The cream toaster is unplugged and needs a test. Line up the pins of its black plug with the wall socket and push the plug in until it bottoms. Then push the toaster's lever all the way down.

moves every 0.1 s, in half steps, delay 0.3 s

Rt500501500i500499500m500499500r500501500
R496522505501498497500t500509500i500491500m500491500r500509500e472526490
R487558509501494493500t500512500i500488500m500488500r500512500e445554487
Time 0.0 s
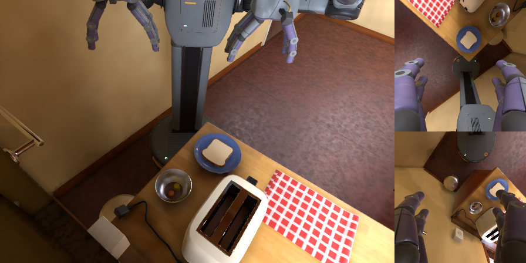C552 R452591400500600500600500509151t522413676i522587676m478587676r478413676e392528488 L549590398500600500400500491151t522588676i522412676m478412676r478588676e626571454

R478584510501488488500t500511500i500489500m500489500r500511500e438566495
R474596512501484486500t500507499i500489499m500489499r500510499e437570502
R475600513500482484500t500505500i500489500m500489500r500511500e438578504
R477600512499480485500t500505500i500489500m500489500r500511500e441586505
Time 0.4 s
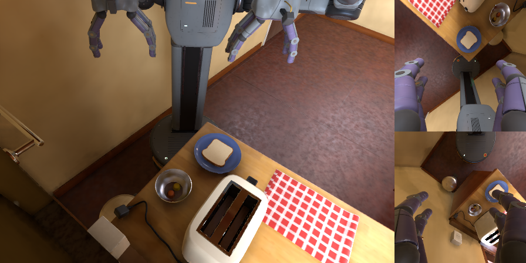C552 R451599402504600500599496512134t522423676i522577676m478577676r478423676e386534487 L550590398500600500400500491151t522588676i522412676m478412676r478588676e626571454

R479600511499478485500t500507500i500488500m500488500r500512500
R480600509498474483500t500508500i500489500m500489500r500511500
R481594503494470485500t500508500i500489500m500489500r500511500
R484586500493468488500t500509500i500488500m500488500r500512500
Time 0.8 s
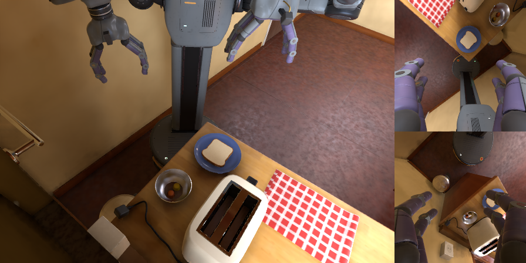C552 R446622404516599502595484527113t522431676i522563676m478563676r478437676e372552487 L549590398500600500400500491151t522588676i522412676m478412676r478588676e626571454

R487576498493468488500t500509500i500488500m500488500r500512500
R493566495492468489500t500509500i500488500m500488500r500512500
R497558490491468491500t500509500i500488500m500488500r500512500
R497552486490466494500t500511500i500495500m500495500r500505500
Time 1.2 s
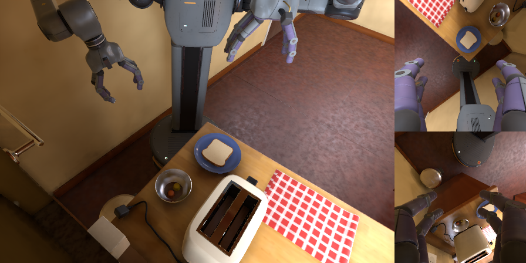C552 R442642405528596503583474549087t522442676i522549676m478549676r478451676e363574489 L549590398500600500400500491151t522588676i522412676m478412676r478588676e626571454

R498546480489466497500t500512500i500495500m500495500r500505500
R501540477489468497500t500512500i500496500m500496500r500504500
R504534473487468498500t500503500i500493499m500493499r500507499
R507530471488466499500t500513497i500477494m500477494r500524494e512608468
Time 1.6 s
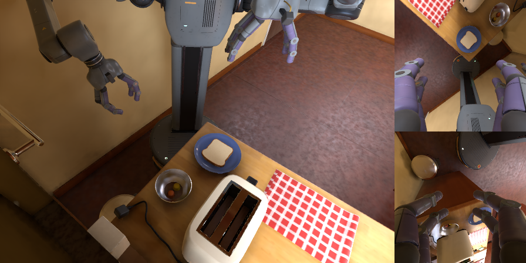C552 R442655402533594504565474571063t522455676i522538676m478538676r478462676e361584488 L550590398500600500400500491151t522588676i522412676m478412676r478588676e626571454

R508526468488466502500t500504499i500495499m500495499r500505499e519596464
R511522462488466502500t500514497i500487496m500487496r500513496e522574461
R512520459488468504500t500497502i500512503m500512503r500488503
R513514457488468507500
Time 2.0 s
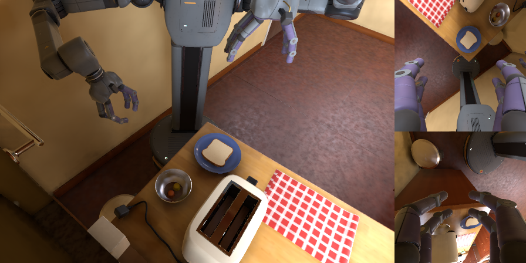C552 R443663396534594505544480588036t522468675i522523673m478523673r478477673e362606482 L549590398500600500400500491151t522588676i522412676m478412676r478588676e626571454

R515512456488466507500
R517512452489466506500t500498500
R517510448490466507500
R518508445489466508500
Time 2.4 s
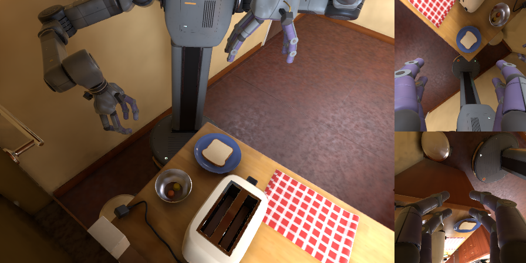C552 R445667386530595505519489597044t522467676i522531676m478531676r478469676e368621472 L549590398500600500400500491151t522588676i522412676m478412676r478588676e626571454

R519508442489468508500
R519506438491468509500
R518504433491466509500
R520506428491466509500
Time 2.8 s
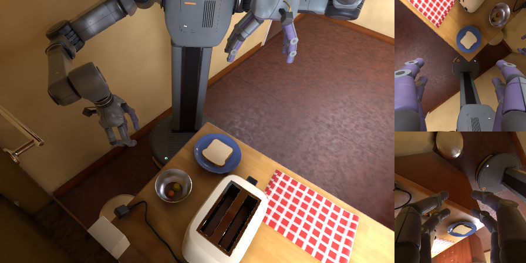C552 R449669374524597505493497600048t522466676i522533676m478533676r478467676e377629460 L549590398500600500400500491151t522588676i522412676m478412676r478588676e626571454

R520506423491468509500
R519506417491468509500
R518508411493466508500
R516510403495466507500
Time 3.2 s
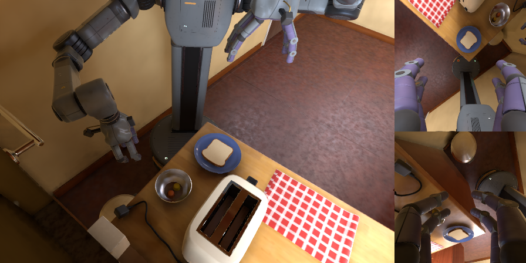C552 R453671359516599505467500594048t522466676i522533676m478533676r478467676e388631446 L549590398500600500400500491151t522588676i522412676m478412676r478588676e626571454

R508514402494474506500
R501520406495486503500
R492522418496494500500
R485524435496498500500
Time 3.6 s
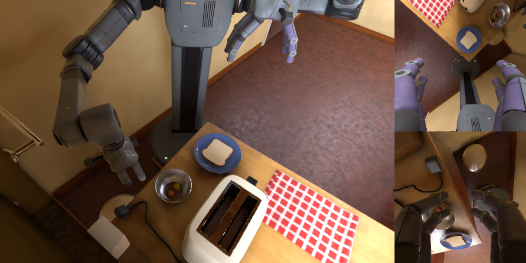C552 R457673338509599506443500582048t522466676i522533676m478533676r478467676e404626431 L549590398500600500400500491151t522588676i522412676m478412676r478588676e626571454

R484520458
R491510480
hold
R497502499
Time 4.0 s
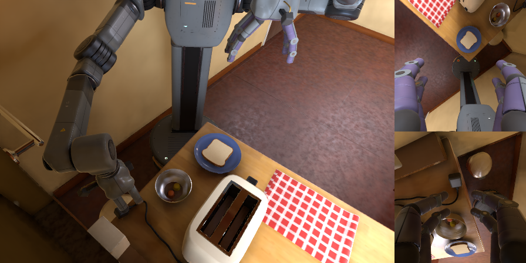C552 R455678322508599506439500579048t522466676i522533676m478533676r478467676e419619421 L550590397500600500400500491151t522588676i522412676m478412676r478588676e626571454

hold
hold
hold
R497526495500492500500
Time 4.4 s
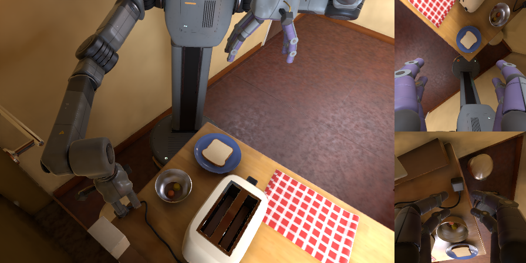C552 R454678320508600505439501579048t522466676i522533676m478533676r478467676e421618420 L549590398500600500400500491151t522588676i522412676m478412676r478588676e626571454

R494552489500484500500
R497558490500488500500
R500548496
R500536500
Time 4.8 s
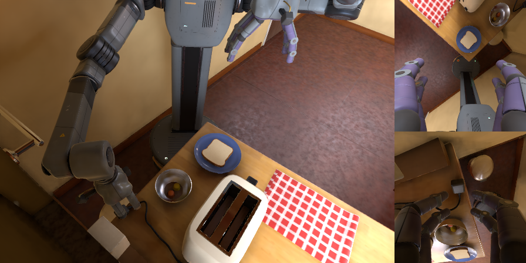C552 R454683320508600505436501577048t522466676i522533676m478533676r478467676e422618419 L549590398500600500400500491151t522588676i522412676m478412676r478588676e626571454

R500524500
R501512502
R500506500
hold
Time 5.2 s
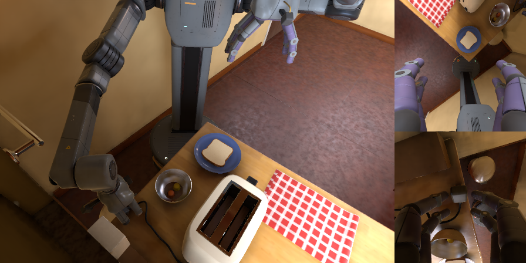C552 R454692319508600506433501574048t522466676i522533676m478533676r478467676e426620419 L550590397500600500400500491151t522588676i522412676m478412676r478588676e626571454

hold
hold
hold
Rt500505500i500495500m500495500r500505500
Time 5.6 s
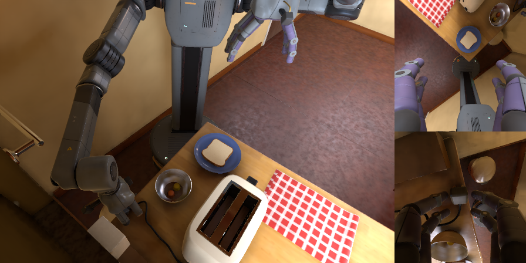C552 R454694318508600505433501574048t522466676i522533676m478533676r478467676e426621419 L549590398500600500400500491151t522588676i522412676m478412676r478588676e626571454

hold
Rt500505500i500495500m500495500r500505500
Rt500505500i500495500m500495500r500505500
Rt500505500i500495500m500495500r500505500
Rt500505500i500495500m500495500r500505500
Rt500499500i500500499m500495500r500505500
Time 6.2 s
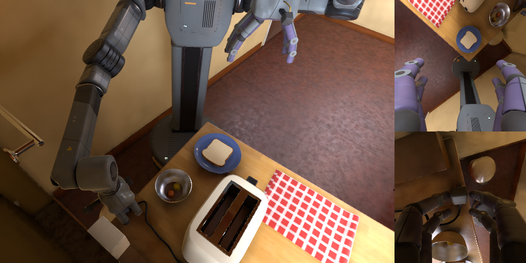C552 R454694318508600505433501574038t522471676i522529676m478529676r478471676e426621419 L549590398500600500400500491151t522588676i522412676m478412676r478588676e626571454

Rm500495500r500505500
Rm500495500r500505500
Rm500495500r500505500
Ri500501501m500495500r500505500
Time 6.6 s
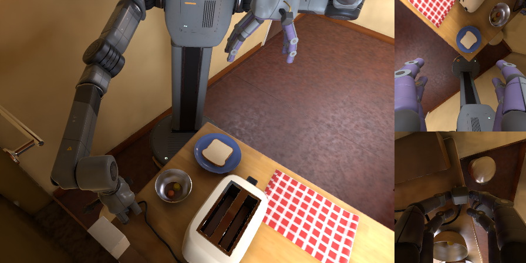C552 R454694318508600505433501574034t522474676i522527676m478523676r478477676e426621419 L550590398500600500400500491151t522588676i522412676m478412676r478588676e626571454

Rm500495500r500505500
Rm500495500r500505500
Rm500495500r500505500
Rm500495500r500505500
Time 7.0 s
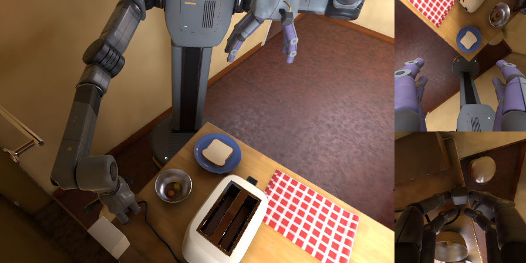C552 R454694318508600505433501574036t522472676i522527676m478517676r478483676e426621419 L550590398500600500400500491151t522588676i522412676m478412676r478588676e626571454

Rm500495500r500505500
Rm500495500r500505500
Rt500514495i500480493m500483491r500518491
Rt500505500i500495500m500497500r500503500
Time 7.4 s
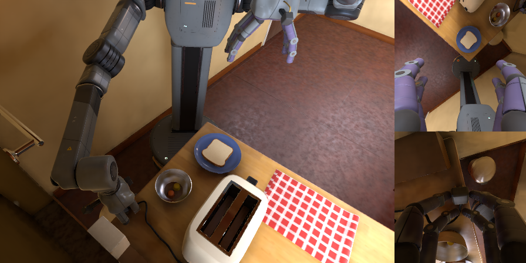C552 R454694318508600505433501574036t522473676i522528676m478510676r478490676e426621419 L549590398500600500400500491151t522588676i522412676m478412676r478588676e626571454

Rt500504499i500493498m500492497r500508497
Rt500516494i500475491m500475487r500525487
Rt500528487i500459479m500460473r500540473
Rt500532484i500455475m500456468r500544468
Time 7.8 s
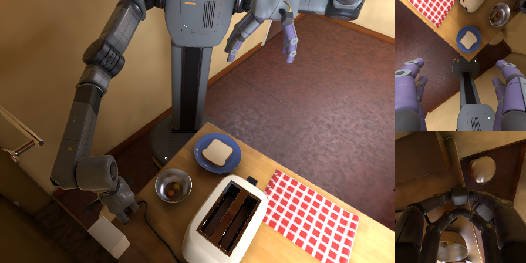C552 R454694318508600505433501574032t522475676i522526676m478508676r478493676e426621419 L549590398500600500400500491151t522588676i522412676m478412676r478588676e626571454

R501494502i500455476m500456469
R505474504t500532485
R508454507496498502500t500531485
R516446509487498509500
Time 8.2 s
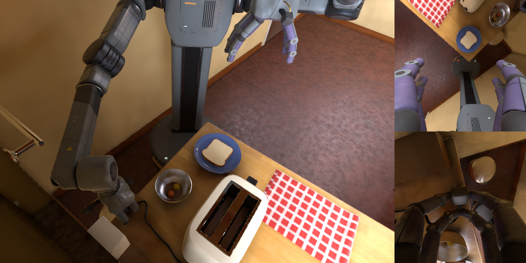C552 R454694319508600505433501574029t522476675i522525675m478506675r478494675e426621419 L549590398500600500400500491151t522588676i522412676m478412676r478588676e626571454

R521450514480496513500e445502521
R527452517476494518500e444488519
R534454516468492524500e450482516
R542456514460492531500
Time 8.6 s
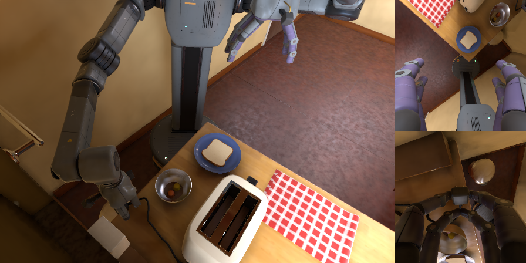C552 R456685319504600500433503574029t522476675i522525675m478506675r478494675e420621421 L550590397500600500400500491151t522588676i522412676m478412676r478588676e626571454

R545460507459492534500
R543464500458490536500
R540466490459490538500
R536470478459492538500
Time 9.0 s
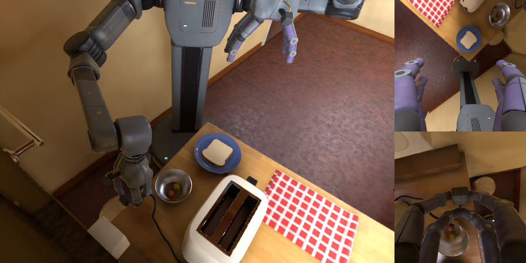C552 R462675322486596475428508569029t522476675i522525675m478506675r478494675e409618425 L549590398500600500400500491151t522588676i522412676m478412676r478588676e626571454

R526474463459494538500e536480478
R513480452463496533500e536470478
R497486452476498522500e531466481
R486492457489498513500e518468488
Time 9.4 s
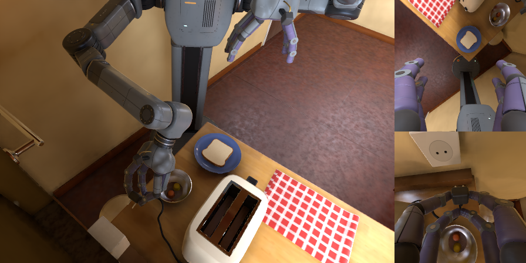C552 R470667319464575445421507561029t522476675i522525675m478506675r478494675e411615423 L549590398500600500400500491151t522588676i522412676m478412676r478588676e626571454

R486496474e510476493
R493498492498500501500e503482496
hold
hold
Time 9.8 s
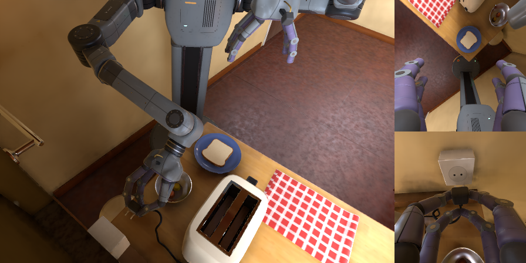C552 R470664308453556431419503558029t522476675i522525675m478506675r478494675e418608419 L550590398500600500400500491151t522588676i522412676m478412676r478588676e626571454

hold
hold
R495500487498504501500e513492495
R490500473498506501500e528482489
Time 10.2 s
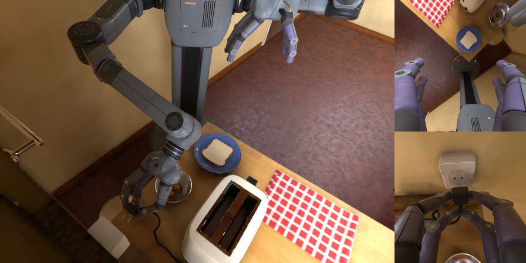C552 R469663307453555431419503558029t522476675i522525675m478506675r478494675e418606418 L550590398500600500400500491151t522588676i522412676m478412676r478588676e626571454

R490500473499506503500e528482489
R490500478e520484491
R493498483500502500500e513488495
R492496489e510488497
